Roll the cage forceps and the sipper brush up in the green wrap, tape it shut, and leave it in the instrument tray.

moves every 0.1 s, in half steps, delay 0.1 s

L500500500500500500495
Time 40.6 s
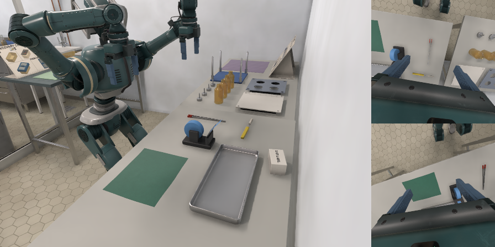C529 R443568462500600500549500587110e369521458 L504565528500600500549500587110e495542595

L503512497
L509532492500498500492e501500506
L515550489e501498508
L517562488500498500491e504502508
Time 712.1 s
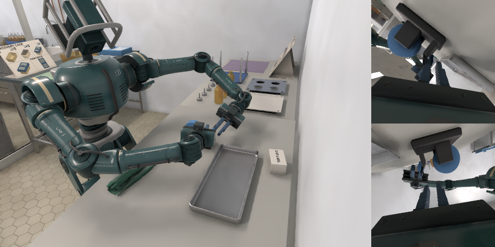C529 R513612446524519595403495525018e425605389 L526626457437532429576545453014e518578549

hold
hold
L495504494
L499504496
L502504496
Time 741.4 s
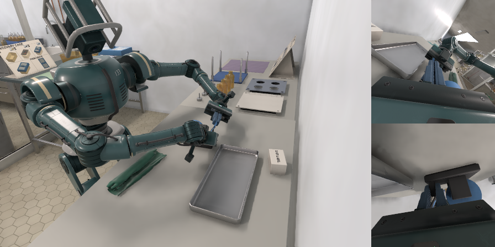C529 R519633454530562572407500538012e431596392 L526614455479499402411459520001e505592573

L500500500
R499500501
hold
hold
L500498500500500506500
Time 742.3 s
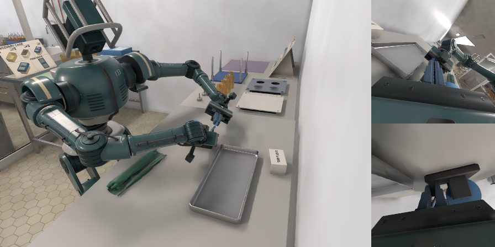C529 R519633453529562573407500537012e431596392 L527614455479495402415452520001e505593572

L504492499497500511500
L503492497497500508500
L503490497496500504500
hold
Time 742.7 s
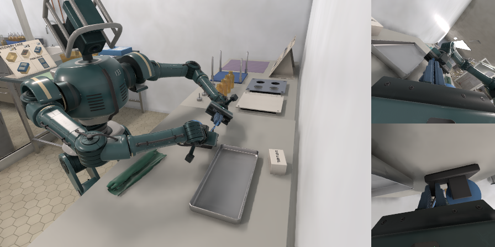C529 R518633453529562573407500537012e430596392 L527614455479493402418447521001e505594572

L503488500494500500500
L504488499493500501500
L504488499
L504488499
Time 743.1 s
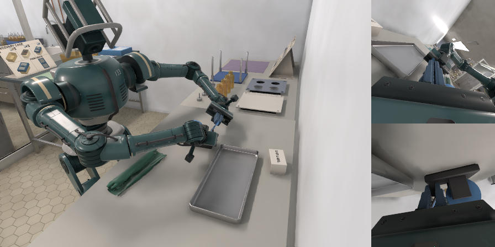C529 R519633453529562573407500538012e430596392 L528613455479490403418447523001e505594571

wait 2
L501492499
L500494500e501494499
L497496500
L497498500
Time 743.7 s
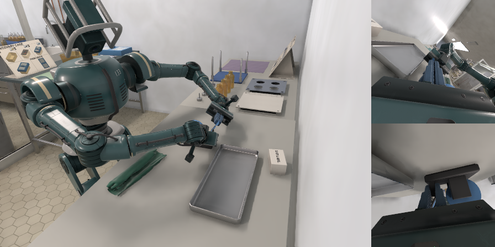C529 R519633453529562573407500538012e430596392 L527613455479490403418447523001e505594571

L496500498
L497498500
hold
hold
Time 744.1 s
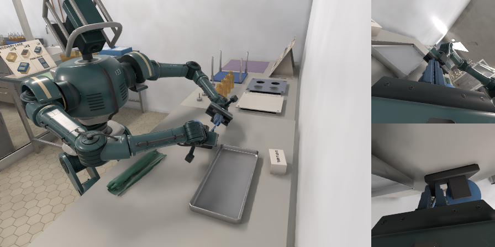C529 R519633453529562573407500538012e431596392 L527614455479489403418448523001e505594571

L501496499501500507500
L504496499502502514500
L506494497502502520500
L507492496502502520500
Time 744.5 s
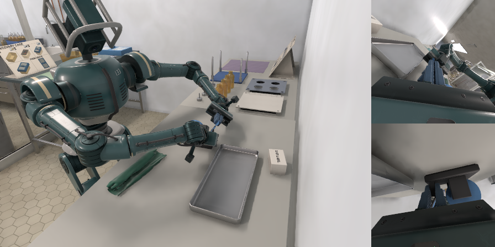C529 R519633453529562573407500538012e430596392 L528614455479489403423440523001e505594571

hold
R498500504500500500500
L501490499499500501500
hold
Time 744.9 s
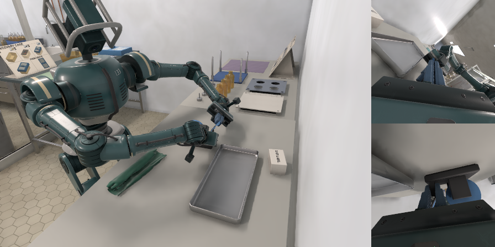C529 R519633453529562573407500538012e430596392 L528614455479490403427436523001e506594571

hold
L504488496
L506488495
L507486496
L507486496
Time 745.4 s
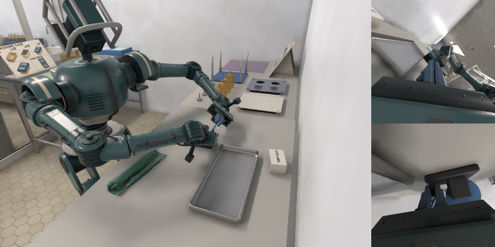C529 R519633453530562572408500538012e430596391 L528614454479490403427436523001e506594570

L507486496
hold
hold
hold
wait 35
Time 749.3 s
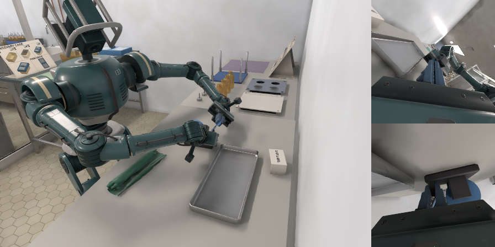C529 R519633453531562572408501538012e430596391 L529614454479490403427436523001e506594570

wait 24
L506484497494498503500
L507482496491496505500
L510482496491496508500
L510482496493496507500
L509482498493498504500
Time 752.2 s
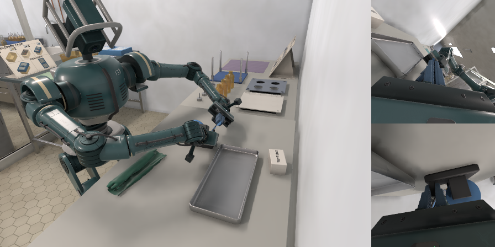C529 R519633453532562572408502539012e430596391 L529613454480487403429433524001e506595570

hold
hold
L507480496
L509478495
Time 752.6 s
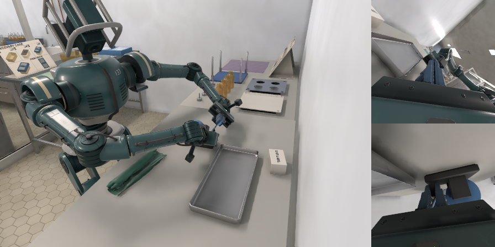C529 R519633453532562572408502539012e430596391 L530613454480486403430433524001e506595569

L509478495
L510478496
hold
hold
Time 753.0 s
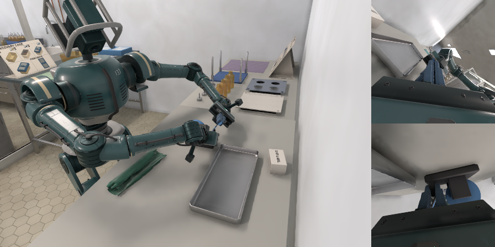C529 R520632453533561572408502540012e430596391 L530613454480486403430433524001e506595569

L507478496
L509478498494496500500
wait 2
L504484499496498496497
L499488501497498494500
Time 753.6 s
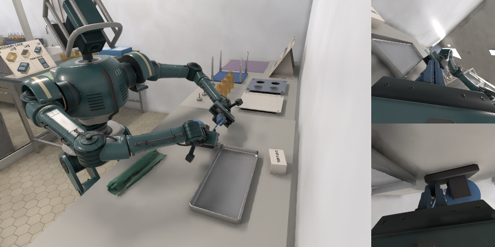C529 R520632453533561572408503540012e430596391 L530613454480486403430433524001e506595569

L496492501499498493500
L494496503499498493504
L494500503500500492500
L493500504501500489500
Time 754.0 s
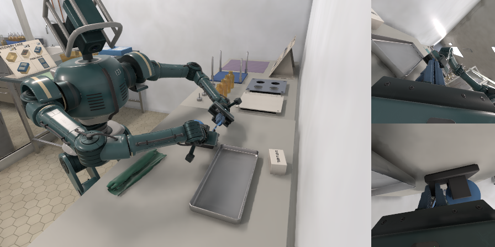C529 R520633453531562572408501539012e430595392 L529613454480488403426437523001e506594570

L491498502498500483500
L491498502494502478500
L491496502494504476500
L493496504493504474500
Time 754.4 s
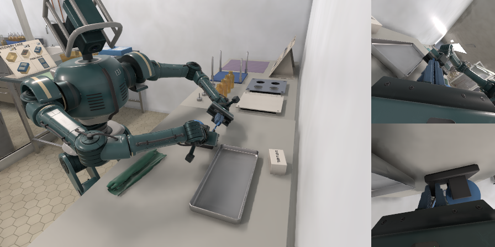C529 R519633453531562572408500539012e431595392 L528613455477489403419447525001e506595570

L493496504493502474500
L494496503493502474500
L494496503493502474500
L494496503491504473500
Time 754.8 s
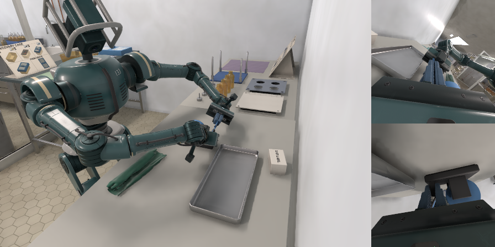C529 R519633453530562572408500539012e431595392 L526613455474489404411464529001e506595570

L493496504491504473500
L493494504493504474500
L494494505491504476500
L496496504490504477500
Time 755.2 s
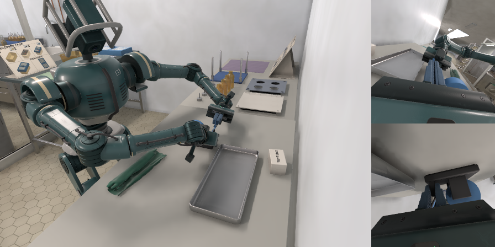C529 R519633453530562572408500539012e431595392 L525613456469489406407483533001e506596570

L494496503488506478500e505500493
L493496504488506478500
L493496504491506478500
L493496504491506478500
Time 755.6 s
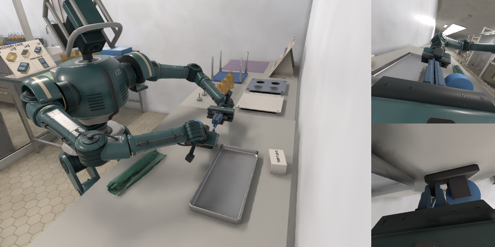C529 R519633453530562572408500538012e431596392 L524613456464488408407500537001e507596568

L491496502488506478500
L490496504488506478500
L490496504488506478500
L491496502488506478500
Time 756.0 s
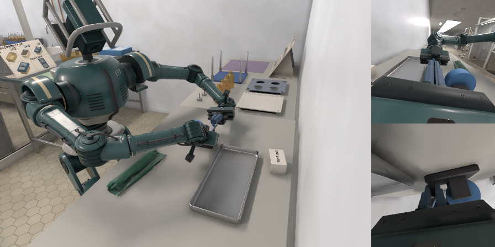C529 R519633453530562572408501538012e431596392 L523613457458488410410518540001e507598567

L491498502488506478500
L491498502488506478500
L491498502488504478500
L491500502488504478500
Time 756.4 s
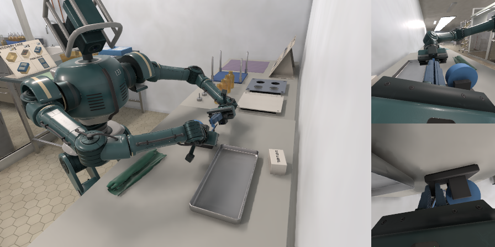C529 R519633453530562572408501538012e430596392 L522613457453488413416535541001e508599566

L491500502490506480500
L491500502490506480500
L491498502488504478500
L490500504488504481500
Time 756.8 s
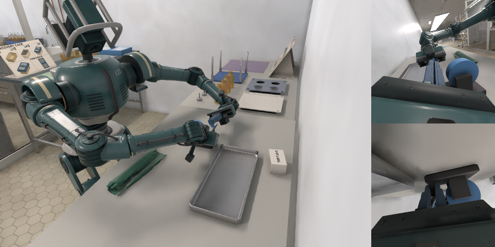C529 R519633453530562572408500538012e430596392 L521614458448489415423550540001e508600564

L491500502492504488500
hold
L494496500499502499500
L494496500
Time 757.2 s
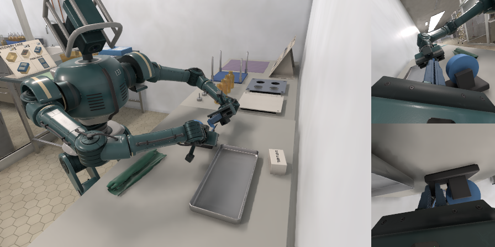C529 R519633453530562572408500538012e430596392 L520614458446489416428557539001e508601564

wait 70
L494496500499502501500
L493494501497504503500
L490492501496506504500
L490492501494506503500
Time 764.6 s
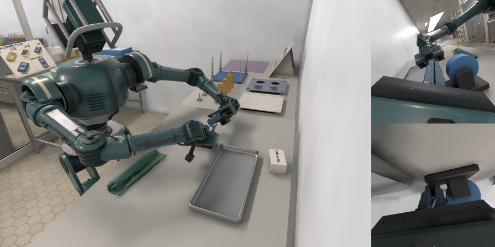C529 R519633453530562572407501538012e430596392 L520614459445489417428557539001e508601563

L492492500
L492492500497504503500
hold
hold
